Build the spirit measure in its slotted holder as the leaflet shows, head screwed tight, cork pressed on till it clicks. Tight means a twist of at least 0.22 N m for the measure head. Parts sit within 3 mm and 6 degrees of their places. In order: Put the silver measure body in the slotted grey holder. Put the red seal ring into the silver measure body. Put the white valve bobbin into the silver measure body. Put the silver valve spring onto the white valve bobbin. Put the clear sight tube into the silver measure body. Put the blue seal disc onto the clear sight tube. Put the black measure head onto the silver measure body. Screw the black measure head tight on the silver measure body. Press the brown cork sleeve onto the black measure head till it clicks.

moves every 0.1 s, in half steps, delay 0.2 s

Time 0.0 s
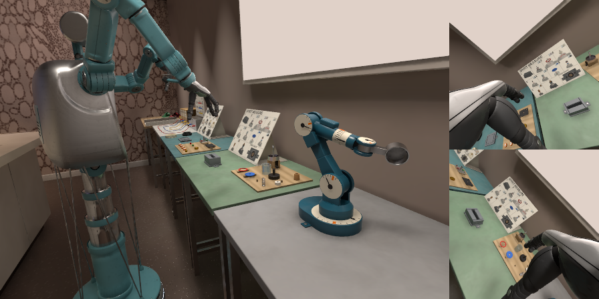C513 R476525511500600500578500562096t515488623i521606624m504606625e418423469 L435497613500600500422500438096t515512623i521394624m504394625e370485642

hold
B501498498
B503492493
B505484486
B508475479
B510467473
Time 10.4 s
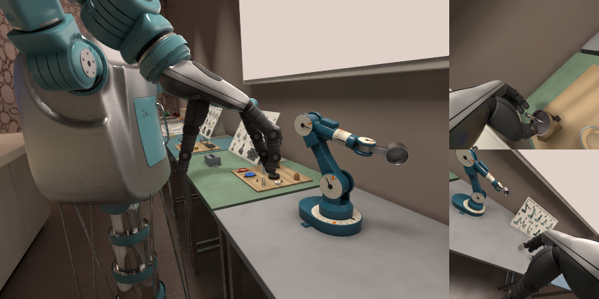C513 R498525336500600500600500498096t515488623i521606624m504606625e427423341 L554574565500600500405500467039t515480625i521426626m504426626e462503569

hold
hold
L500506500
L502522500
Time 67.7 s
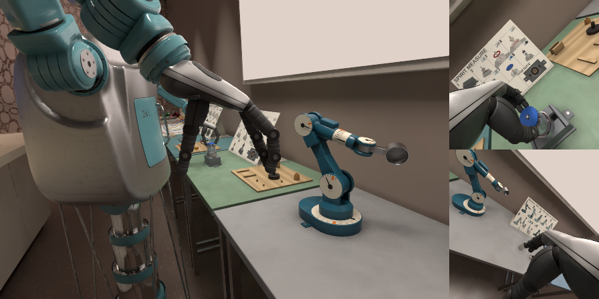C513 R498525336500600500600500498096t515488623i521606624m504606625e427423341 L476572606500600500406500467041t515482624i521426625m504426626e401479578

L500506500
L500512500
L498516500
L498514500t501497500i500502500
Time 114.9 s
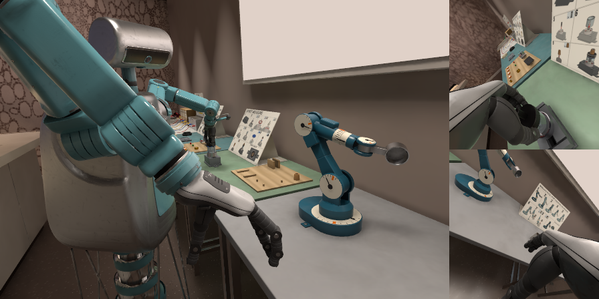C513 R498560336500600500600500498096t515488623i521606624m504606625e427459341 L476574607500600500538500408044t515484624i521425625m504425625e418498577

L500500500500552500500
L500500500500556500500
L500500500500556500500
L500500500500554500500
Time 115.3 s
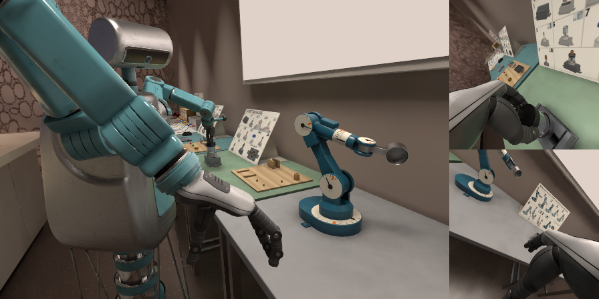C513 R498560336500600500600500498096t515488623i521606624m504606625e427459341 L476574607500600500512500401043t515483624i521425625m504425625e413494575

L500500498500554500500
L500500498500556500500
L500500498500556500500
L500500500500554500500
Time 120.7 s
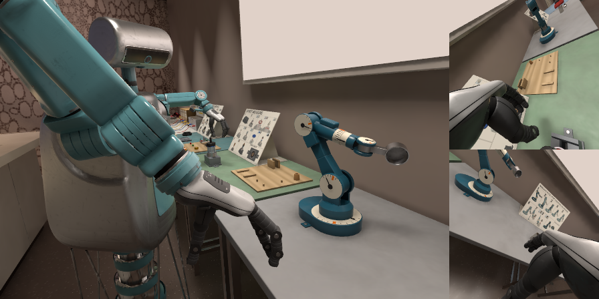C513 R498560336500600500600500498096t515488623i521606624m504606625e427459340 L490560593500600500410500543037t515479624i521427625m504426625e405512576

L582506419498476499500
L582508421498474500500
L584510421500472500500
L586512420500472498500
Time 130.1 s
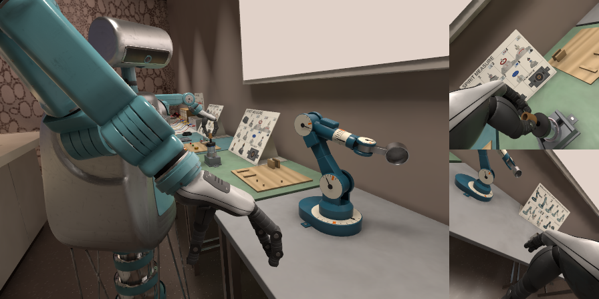C513 R498560336500600500600500498096t515488623i521606624m504606625e427459340 L477561606500600500405500468014t516470624i521441625m504440625e389510568

L500510500
L502510500
L502512500
L500512500
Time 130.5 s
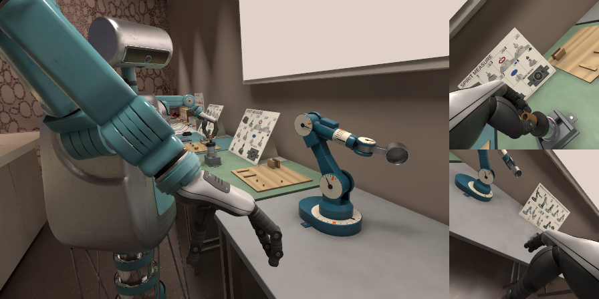C513 R498560336500600500600500498096t515488623i521606624m504606625e427459340 L477563606500600500405500468014t516470624i521441625m504440625e389510568

L500512500
L500510500
L500510500
L500510500
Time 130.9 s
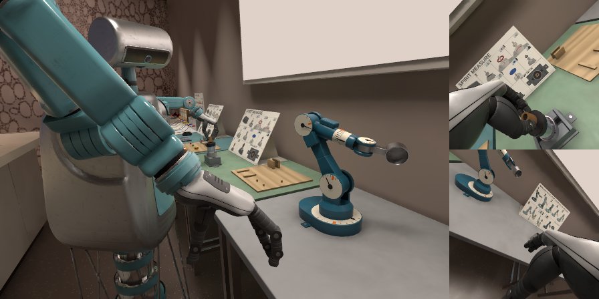C513 R498560336500600500600500498096t515488623i521606624m504606625e427459340 L477566606500600500405500468014t516470624i521441625m504440625e389511568

L500512500m500503499
L500510500
hold
hold
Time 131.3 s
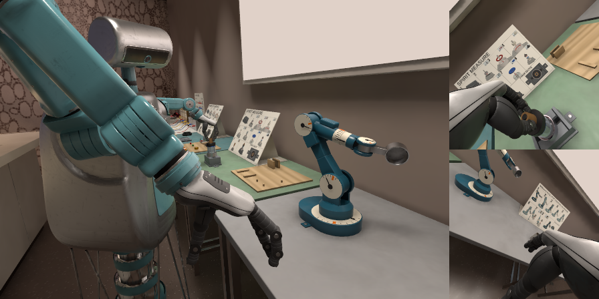C513 R498560336500600500600500498096t515488623i521606624m504606625e427459340 L477567606500600500405500468014t516470624i521442625m504440625e390511568

L500504500
L500500500
L500496500
L500494500
hold
Lt501489497i500506498m500503499
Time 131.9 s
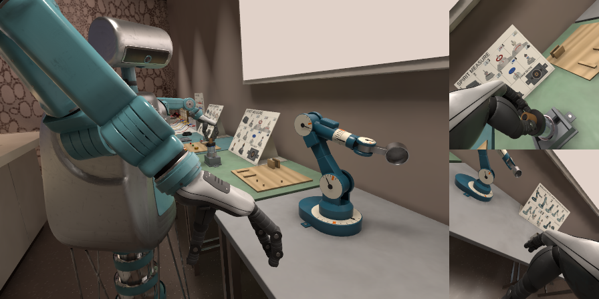C513 R498560336500600500600500498096t515488623i521606624m504606625e427459340 L477567606500600500405500468014t516470624i521442625m504440625e390511568

Lt501491497i500505498
L500498500
hold
Lt501491498
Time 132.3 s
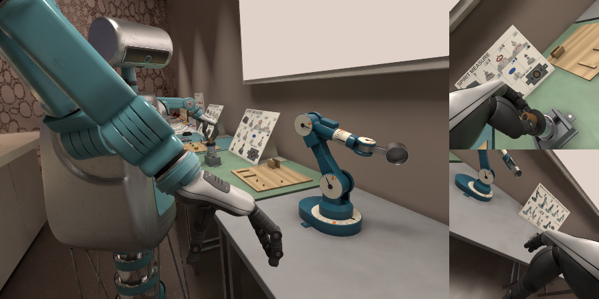C513 R498560336500600500600500498096t515488623i521606624m504606625e427459340 L477567606500600500405500468015t516470624i521441625m504440625e390511568

L500502500
L500504500
L500504500
Lt500495499i500503499m500501500
Lt500499500i500499500m500499500
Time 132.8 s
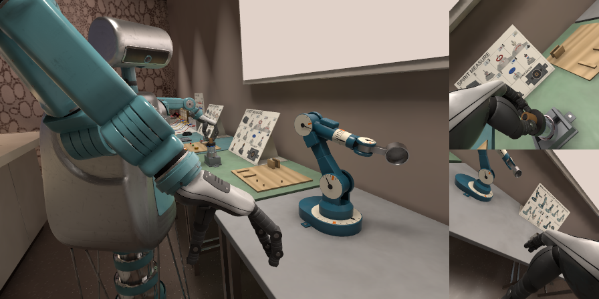C513 R498560336500600500600500498096t515488623i521606624m504606625e427459340 L477567606500600500405500468015t516470624i521441625m504440625e390511568

L500498500t500501500
Lt500502500i500498500m500498500
L500486500t500500499i500501500m500499500
L500466500t500500499i500499500
L491442496t500506500i500492500m500492500e490494492
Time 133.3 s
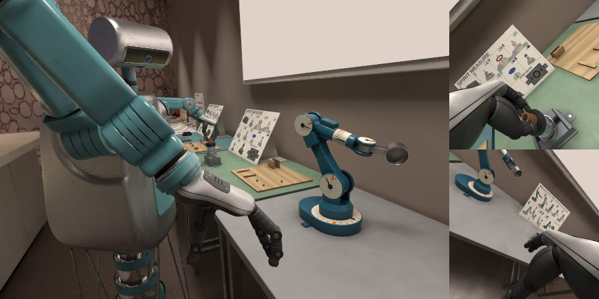C513 R498560336500600500600500498096t515488623i521606624m504606625e427459340 L477567606500600500405500468019t516472625i521439625m504438626e390511568

L473424490t500512501i500486500m500487500
L453428482t500516501i500482500m500486500
L435452476t499515500i500484500m500485500
L433478477t499508500
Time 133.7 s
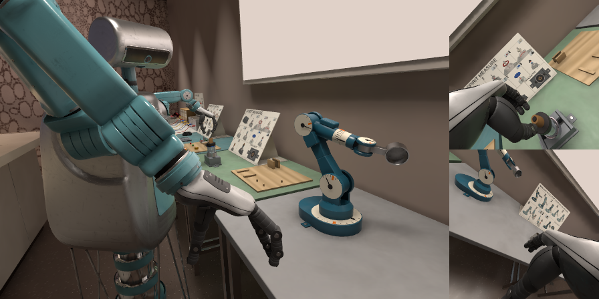C513 R498560336500600500600500498096t515488623i521606624m504606625e427459340 L473554604500600500405500468036t516480625i521429625m504428626e387509566

L446490482i500495500
L469496489
L486498495
hold
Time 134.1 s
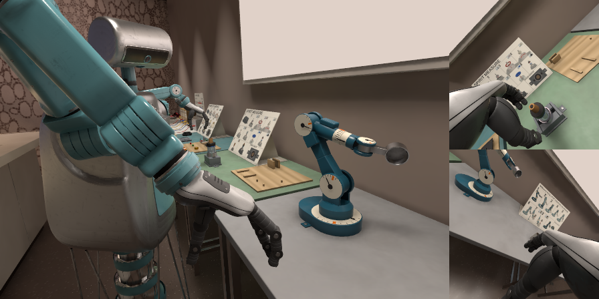C513 R498560336500600500600500498096t515488623i521606624m504606625e427459340 L462549600500600500405500468059t515491625i521417625m504417626e378509558

hold
hold
hold
hold
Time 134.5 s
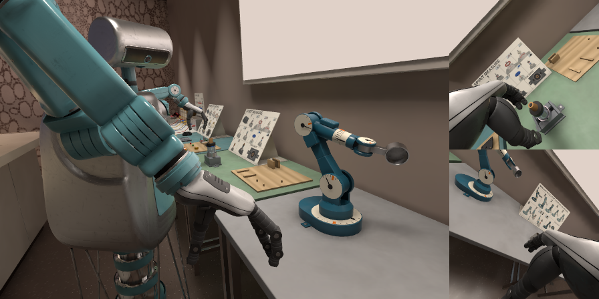C513 R498560336500600500600500498096t515488623i521606624m504606625e427459340 L460549600500600500405500468059t515491625i521416625m504416626e376509556

hold
hold
hold
hold
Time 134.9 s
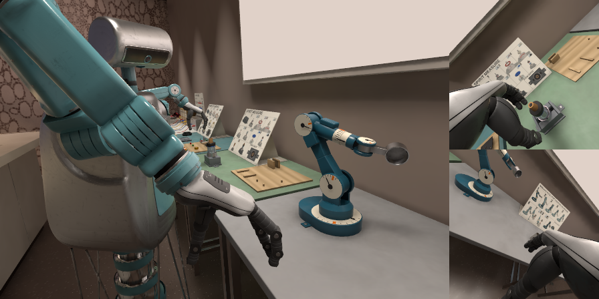C513 R498560336500600500600500498096t515488623i521606624m504606625e427459340 L460549600500600500405500468059t515491625i521416625m504416626e377509556

done
